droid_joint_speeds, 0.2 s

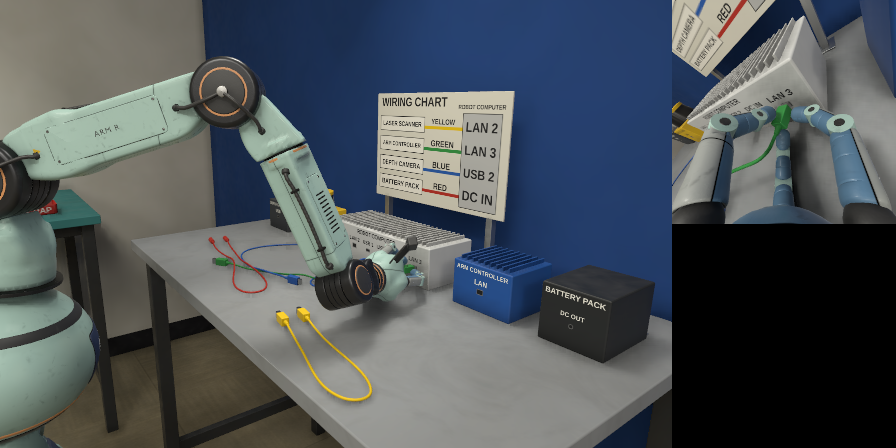R joints 35 59 91 117 70 1, 631 -212 41, 90 39 -20, -2 -42 -91, 24, tips 0 -19 146, 16 9 146, -19 10 146. Torso joints 280. Base. Camera -45 -924 381, 56 79 -24, 82 -58 0

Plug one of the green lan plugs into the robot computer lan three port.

[0.00, 0.00, 0.00, 0.00, 0.00, 0.00, 0.86, 0.000, 0.019, 0.005, -0.016, -0.012, 0.005, 0.022, -0.015, 0.003, 0.000, 0.000, 0.000, 0.00]
